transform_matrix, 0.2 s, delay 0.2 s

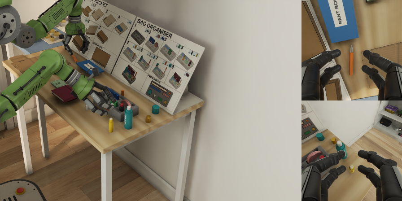R 423 -237 117, 62 -46 -64, -60 -80 0, 25, tips 18 -21 146, 18 21 146, -18 21 147, -18 -21 147. L 558 342 71, 0 -1 -100, -99 16 0, 45, tips 18 30 146, 18 -30 146, -18 -31 147, -18 30 147. Base. Camera -135 -1261 878, 50 69 -53, 83 -56 6
right matrix: 0.511 -0.596 0.619 0.423 -0.384 -0.803 -0.456 -0.237 0.769 -0.005 -0.640 0.117; gripper: 0.025; thumb: 0.018 -0.021 0.146; index: 0.018 0.021 0.146; middle: -0.018 0.021 0.147; ring: -0.018 -0.021 0.147
left matrix: -0.155 -0.988 -0.002 0.558 -0.988 0.155 -0.009 0.342 0.009 0.001 -1.000 0.071; gripper: 0.045; thumb: 0.018 0.030 0.146; index: 0.018 -0.030 0.146; middle: -0.018 -0.031 0.147; ring: -0.018 0.030 0.147
base: 0.000 0.000 0.000

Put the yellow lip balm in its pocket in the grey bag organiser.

right matrix: 0.517 -0.595 0.615 0.428 -0.381 -0.803 -0.458 -0.238 0.767 0.003 -0.642 0.103; index: 0.018 0.020 0.146; middle: -0.018 0.021 0.146
left thumb: 0.018 0.031 0.147; ring: -0.018 0.031 0.147
